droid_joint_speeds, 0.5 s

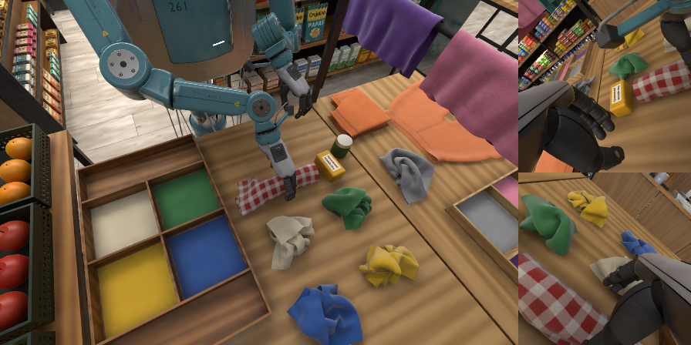R joints 64 -3 -84 62 23 -65 78, 556 70 814, 0 8 -100, 100 -1 0, 94, tips 15 -8 124, 21 101 126, 4 102 126. L joints 10 18 -35 134 -22 -106 56, 388 188 883, 8 4 -100, -88 -46 -9, 22, tips 15 -28 124, 21 -65 125, 4 -65 126. Torso joints 324. Base. Camera 822 -151 1379, -47 26 -85, 42 91 4

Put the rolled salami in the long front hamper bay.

[-0.11, 0.45, 0.14, 0.51, 0.02, 0.19, 0.11, 0.02, 0.000, 0.000, 0.000, 0.000, 0.000, 0.000, 0.000, 0.000, 0.000, 0.00, 0.00, 0.00, 0.00, 0.00, 0.00, 0.00, 0.77, 0.000, 0.000, 0.000, 0.000, 0.000, 0.000, 0.000, 0.000, 0.000, 0.000, 0.000, 0.000, 0.000]
